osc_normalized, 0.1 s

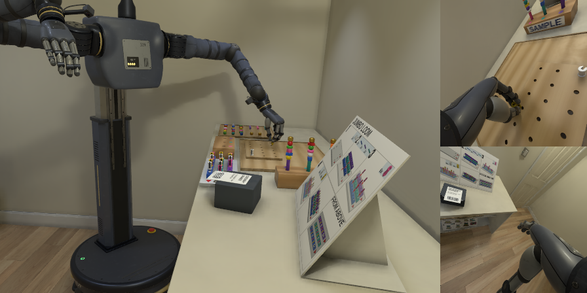R 415 -400 351, 0 0 -100, 98 -18 0, 96, tips 15 -30 113, 21 123 113, 4 124 114, -13 124 110, -29 118 91. L 479 469 61, 0 -1 -100, -99 -12 0, 3, tips 15 -37 125, 24 -54 125, 6 -57 125, -10 -40 65, -21 -39 59. Base. Camera 1311 -761 410, -66 70 -26, 72 69 4

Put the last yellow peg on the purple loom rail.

[0.000, 0.000, 0.000, 0.000, 0.000, 0.000, -1.00, 0.000, 0.000, 0.000, 0.000, 0.000, 0.000, 0.000, 0.000, 0.000, 0.000, 0.000, 0.000, 0.000, 0.000, 0.000, 0.002, -0.039, 0.101, 0.000, -0.002, 0.036, 1.00, 0.000, 0.006, 0.001, -0.002, 0.006, -0.003, 0.000, 0.000, 0.000, 0.000, 0.000, 0.000, 0.001, 0.005, -0.009, 0.000, 0.000, 0.000]
